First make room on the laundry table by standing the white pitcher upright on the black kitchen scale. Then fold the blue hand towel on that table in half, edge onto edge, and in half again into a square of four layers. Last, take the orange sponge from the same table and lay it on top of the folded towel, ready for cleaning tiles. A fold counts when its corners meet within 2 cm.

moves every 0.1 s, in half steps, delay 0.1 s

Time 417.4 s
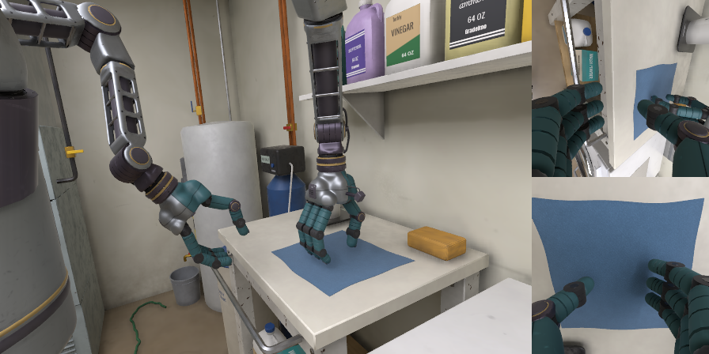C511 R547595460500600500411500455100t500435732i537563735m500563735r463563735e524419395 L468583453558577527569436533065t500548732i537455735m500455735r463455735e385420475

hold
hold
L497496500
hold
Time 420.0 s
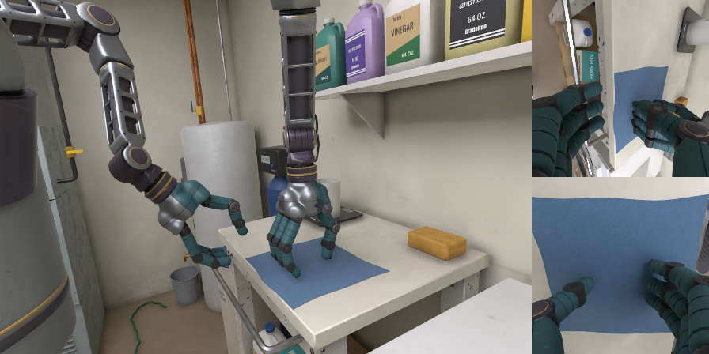C511 R522598449500600500409500458099t500434732i537562734m500561734r463563734e515408406 L468583453558577527569436533065t500548732i537455735m500455735r463455735e384420476

R472504485m500505501
R481506490500500500500r500499500
Rm500504501
hold
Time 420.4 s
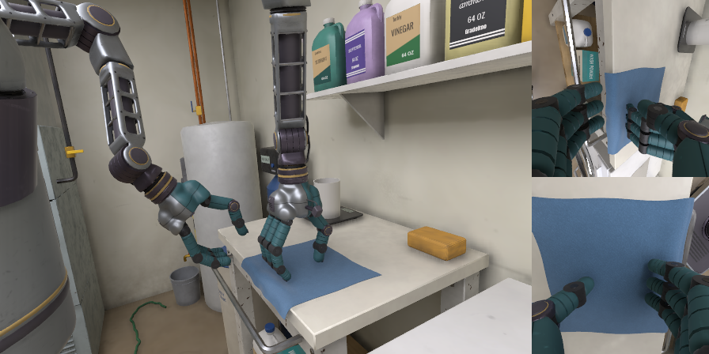C511 R518598447500600500409500458100t500435732i537563735m500563734r463562735e513406408 L468583453558577527569436533065t500548732i537455735m500455735r463455735e384420476

hold
Ri500501500
hold
hold
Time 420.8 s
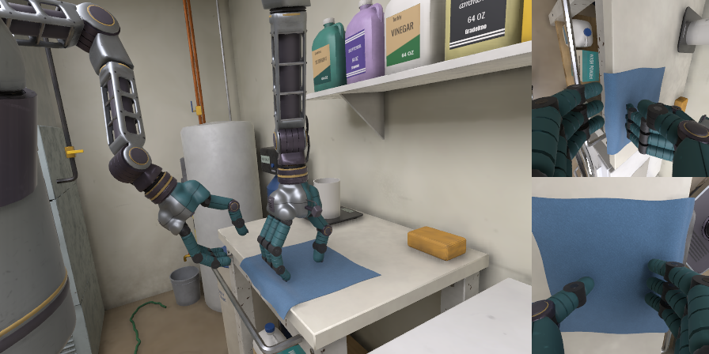C511 R518598447500600500409500458101t500435732i537563735m500563735r463563734e513406408 L468583453558577527569436533065t500548732i537455735m500455735r463455735e384420476

Rm500503501
hold
Ri500501499
hold
R496496498i500500499
R494488492i500499500
R490480488
R482460476t500499500m500498499
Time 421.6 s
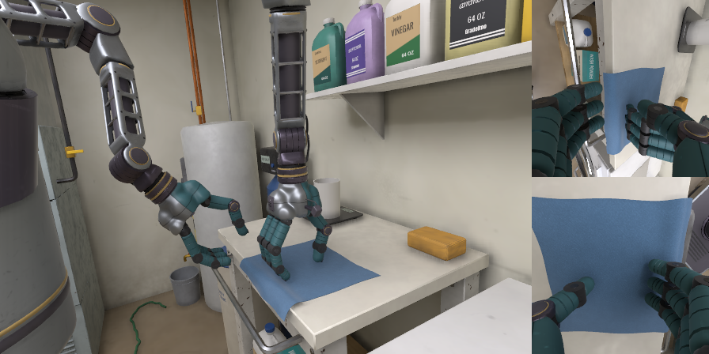C511 R517597446500600500409500458102t500435732i537563734m500566736r463563734e512404408 L468583453558577527570436533065t500548732i537455735m500455735r463455735e384420476

R478446471
R483458480m500497499e484464503
R491482492e484490516
Re485504520
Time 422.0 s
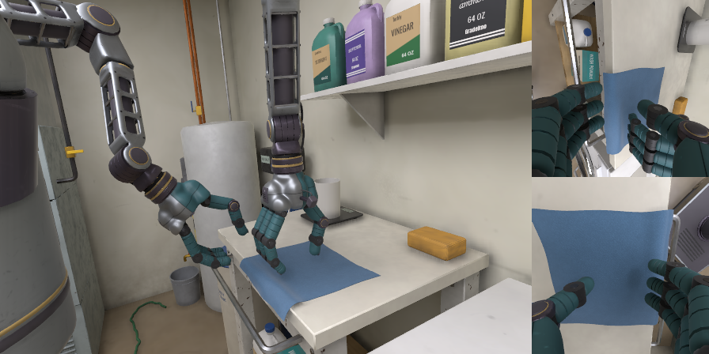C511 R514589442500600501409501458100t500435732i537563734m500563735r463563734e507395409 L467583453558577527569436533065t500548732i537455735m500455735r463455735e384420476

Re485506520
Re485504520
Re484502521
Re482506523 L495496497
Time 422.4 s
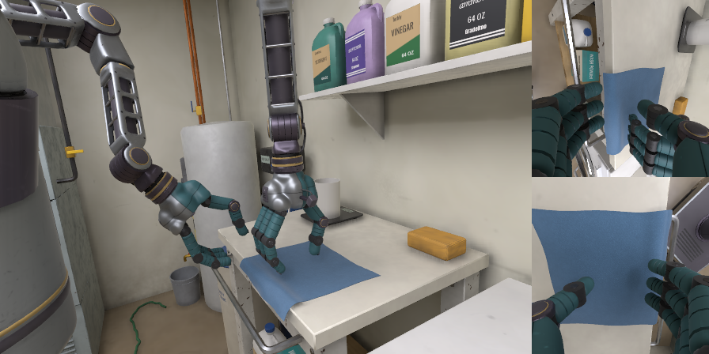C511 R515590442500600500409500458100t500435732i537563734m500563734r463563734e504394413 L468583453558577527570436533065t500548732i537455735m500455735r463455735e385420476

Re484504518
Re484504518
Re486504517
Re487504516
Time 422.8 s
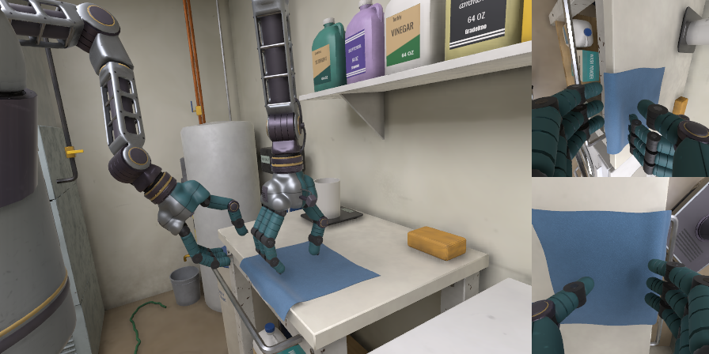C511 R514590442500600500409500458100t500435732i537563734m500563734r463563734e501394416 L467583453558577527569436533065t500548732i537455735m500455735r463455735e384420476

R495496494500500497500t500503500i500497500m500497500r500497500e481502521
R479490475505500488500t500508500i500492500m500492500r500492500e448488544
R462484451511500475500t500512500i500488500m500488500r500488500
R450482435514500467500t500512500i500488500m500488500r500488500
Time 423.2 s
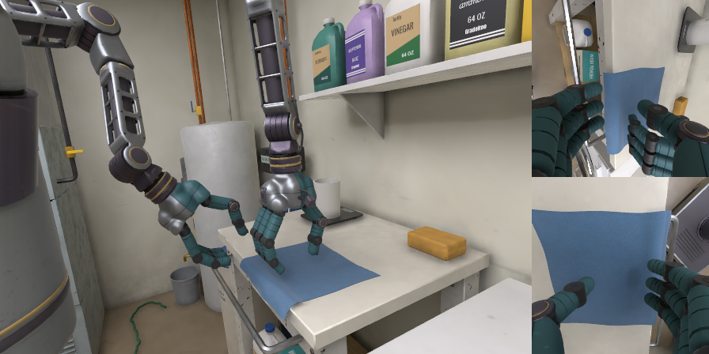C511 R513589439505600503409505458092t500438732i537558734m500558734r463558734e491391424 L468583453558577527570436533065t500548732i537455735m500455735r463455735e384421476

R448484429514500464500t500512500i500489500m500489500r500489500e369522602
R448490426513500466500t500504500i500499500m500498500r500498500e366554602
R453494425512500464500i500499500m500499500r500499500e368582598
R452496428512500464500t500501500i500499500m500499500r500499500e377602587
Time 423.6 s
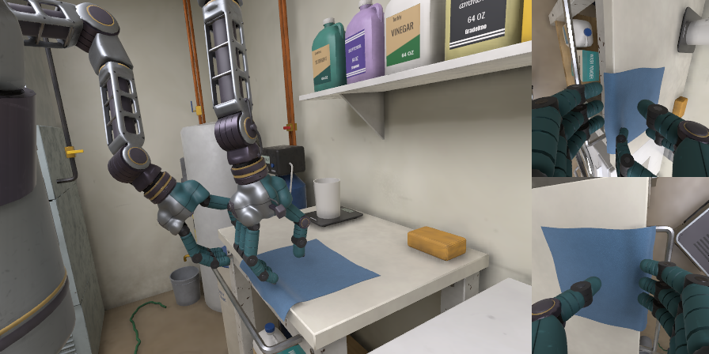C511 R504587427525596514413528461070t500449732i537548734m500548735r463547735e473395438 L467583453558577527569436533065t500548732i537455735m500455735r463455735e384420476

R452496428512500464500t500508498i500495499m500495499r500495499
R452496430511498467500t500503500i500497500m500497500r500497500
R453496435511498467500t500505499i500498500m500498500r500498500e417644541
R463496447509500474500t500499501r500500501e437620524 Le500502500
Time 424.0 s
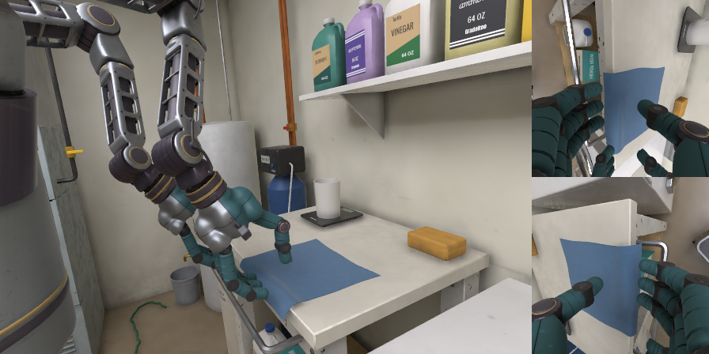C511 R495585411549584524424554465064t500453731i537546734m500545734r463545734e447425455 L468583453558577527570436533065t500548732i537455735m500455735r463455735e385420475

R472500461506500482500e440592516 Le500504500
R485500479505500491500e458554509
R489500491e477524504
R495498497500500500500e491500502
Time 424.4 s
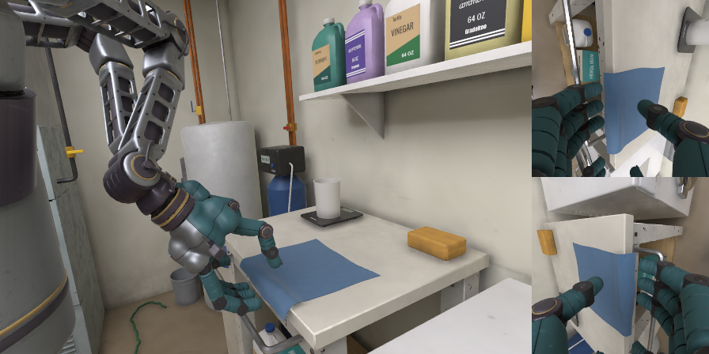C511 R491585405558576528431564467065t500452732i537545734m500545734r463545735e440438457 L467583453558577527569436533065t500548732i537455735m500455735r463455735e385420475

Re500494500
R496498498
hold
R497506500500500497500 L499506498500500497500
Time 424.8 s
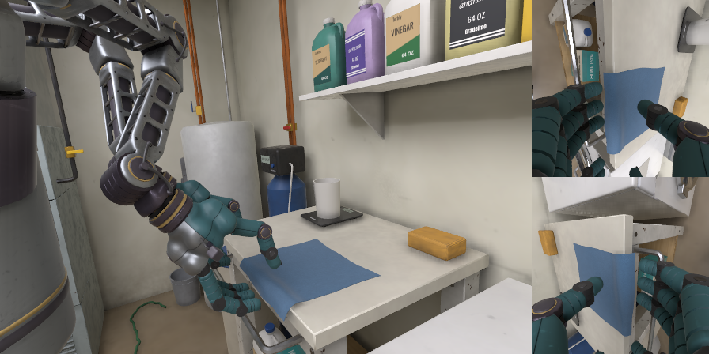C511 R491585405558576528431564467065t500452732i537545734m500545734r463545735e439438457 L468583453558577527569436533065t500548732i537455735m500455735r463455735e385420475

R500518500503500495500 L501518502503500495500
R501536502505500491500 L501540504505500491500
R504554505507500486500e476588494 L502558506507500484500
R504564505507500484500e475600489 L504570507507500481500e475624511
